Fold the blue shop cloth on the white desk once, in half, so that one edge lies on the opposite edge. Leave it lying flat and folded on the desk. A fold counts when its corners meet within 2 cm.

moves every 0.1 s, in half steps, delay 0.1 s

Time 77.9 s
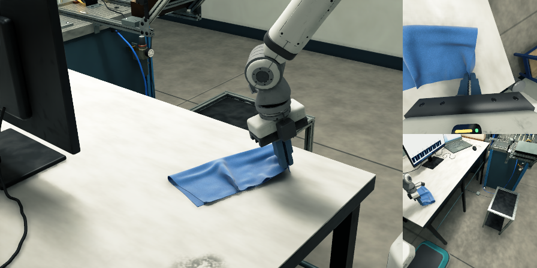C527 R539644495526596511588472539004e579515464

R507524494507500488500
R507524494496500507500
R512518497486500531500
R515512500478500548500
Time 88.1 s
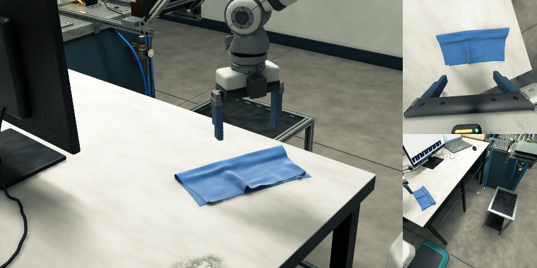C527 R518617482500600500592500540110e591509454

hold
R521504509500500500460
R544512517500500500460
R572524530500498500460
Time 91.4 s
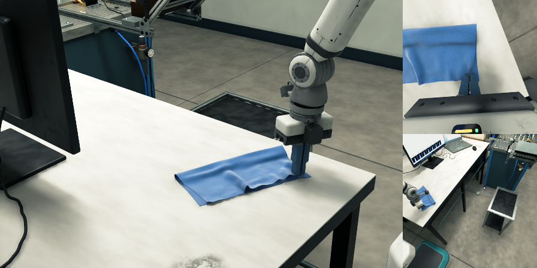C527 R546650496493600497591507540002e589512467

hold
R502492499
R504486499500502500500
R504482499
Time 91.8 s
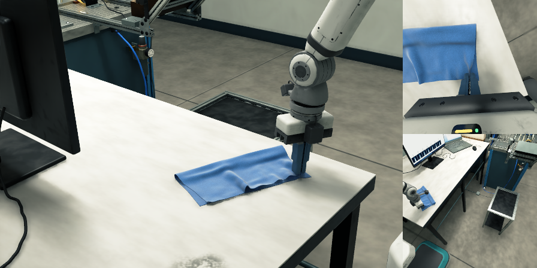C527 R546648496493600497591507540002e590512467

R504482499
R502486499
R502490499499500498514
R504494501
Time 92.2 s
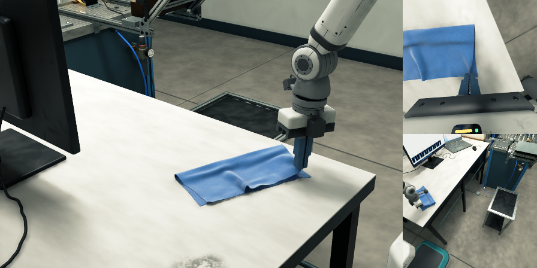C527 R547645495493600497592507540002e593510465

R509496504501500498529
R516496506501500496500
R519496507503500495527
R517492508502500493500
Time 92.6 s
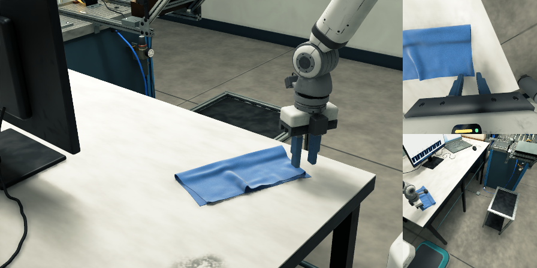C527 R549644496496600498592505540035e594510465

R514486505502500493540
R507472502503500495540
R499458498501500498540
R487436491499500498540
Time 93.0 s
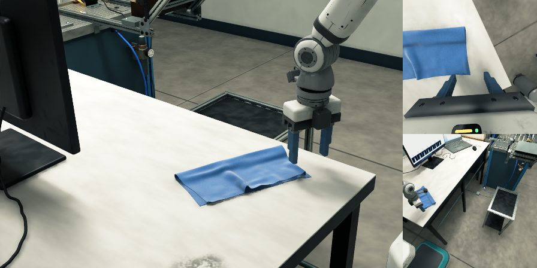C527 R551640497500600500592500540070e596509463

R474420482500498500536
R456420468
R443432458500500500500
R436454455
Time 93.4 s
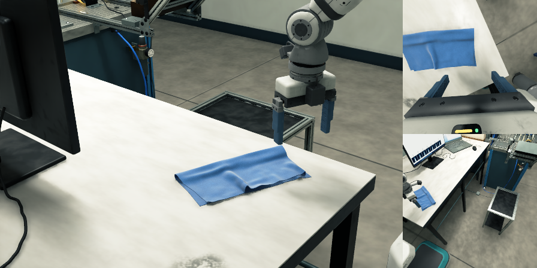C527 R545625492500600500592500540106e604505455

R438472457
R451486464
R464494475
R480500489
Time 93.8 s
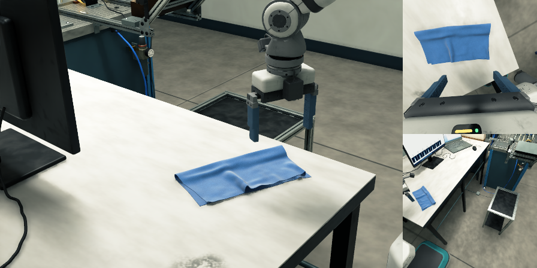C527 R534619484500600500592500540110e602506452

R495502495
hold
hold
R479502493500500500460
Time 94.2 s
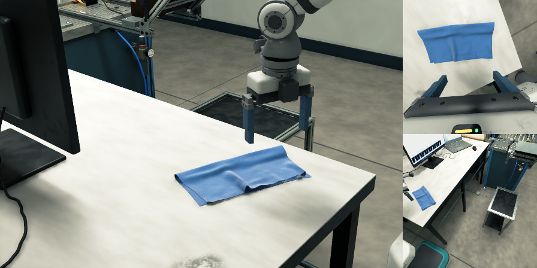C527 R532620483500600500592500540110e601506452

R455508486500500500460
R422522474500500500460
R402534467498500501460
R394548463498498501460
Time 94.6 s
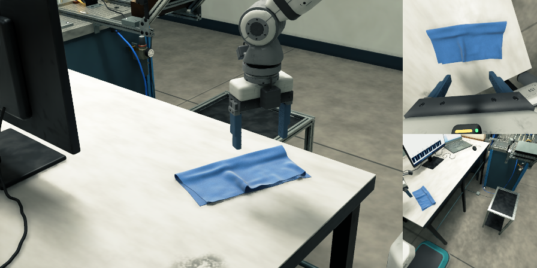C527 R521623479500600500592500540085e594508453

R399558463500498500460
R417568469500500500460
R435572476501500502463
R461564486
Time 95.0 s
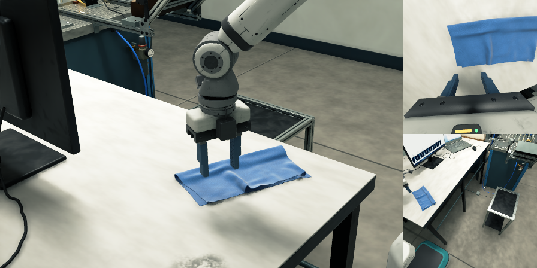C527 R502635473501600500592499540049e574516455

R479546491
R491524496
hold
hold
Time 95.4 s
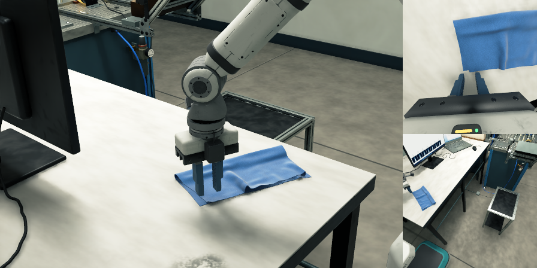C527 R498643471500600500591500540026e565522455

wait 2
R500506500500476500496
R500512500500450500495
R500518500500434500500
R502518499500430500500
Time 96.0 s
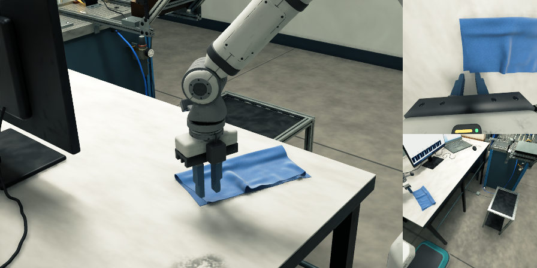C527 R498644471500600500584500555021e564523455

R502520499500436500500
R500520500500448500500
R500516500500466500500
R500510500500482500500
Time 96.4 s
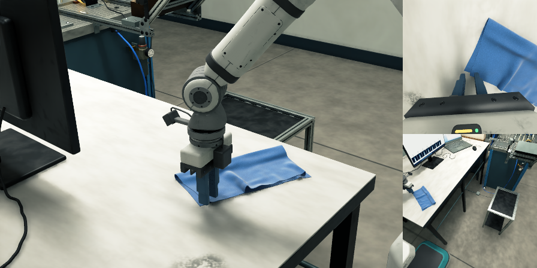C527 R498648471500600500552500586021e562524456

R502508499
R500506500500498500493
R501504504
R504500507500500500488
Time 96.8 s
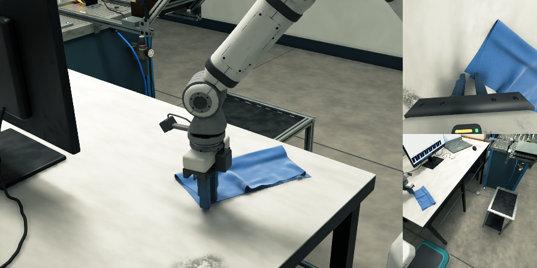C527 R498650471500600500544500590021e561525456

R504500507
R504500507500500500495
R504500507
R504498507
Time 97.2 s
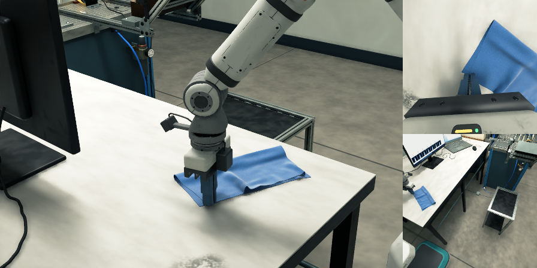C527 R498651472500600500544500590000e561525457

hold
R501496502
hold
R500498500
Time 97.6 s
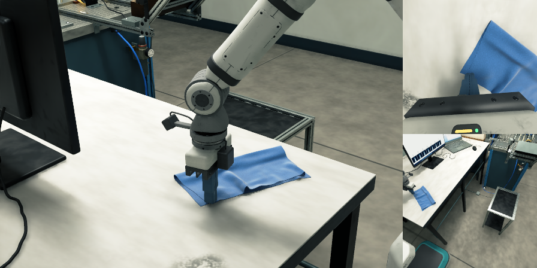C527 R499650473500600500544500590000e562525457

hold
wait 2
R499496496500500500510
R498492494501500502524
R497486490
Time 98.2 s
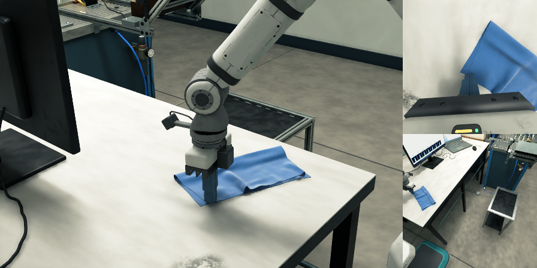C527 R499650473500600500544500590000e562525457

R497484490500500500532
R495484491
R496486493
R498488494
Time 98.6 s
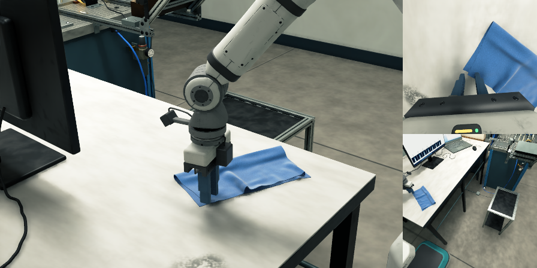C527 R498647471500600500544500590028e563523456

R499492498
hold
R500500500
hold
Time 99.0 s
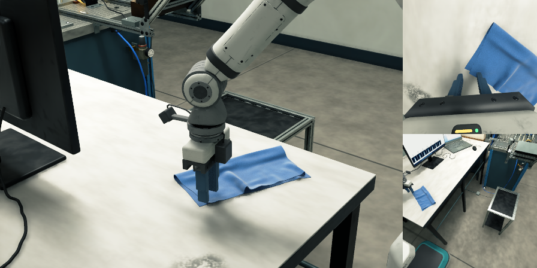C527 R498645471500600500544500590032e564523455

hold
R502502499500524500480
R506506498500548500468
R508510498500562500500
R506510498500564500500
R504510499500558500500
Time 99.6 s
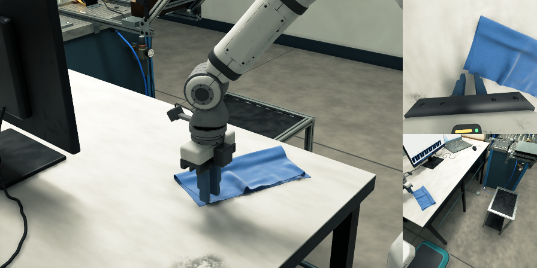C527 R499647470500600500567500574016e564523455

R504510499500548500500
R504508499500528500500
hold
hold
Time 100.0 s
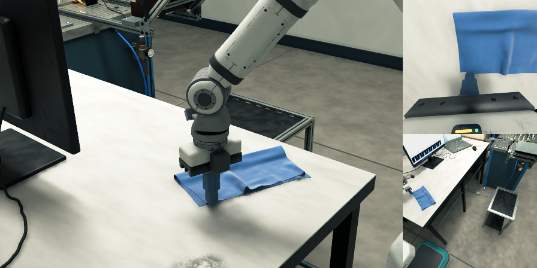C527 R499649470500600500588500548000e563523455

R500500500
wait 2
R499502496
R498506494
R498508494
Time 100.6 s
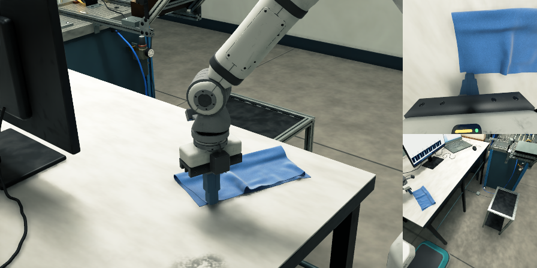C527 R499649470500600500588500548000e563524455

R499508496499500498500
R499506496
R497506497
hold
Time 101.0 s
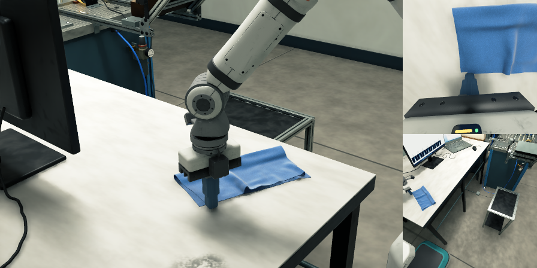C527 R499651469501600500588500548000e561525455

R498502499
R497504497
R495504495
R493504496
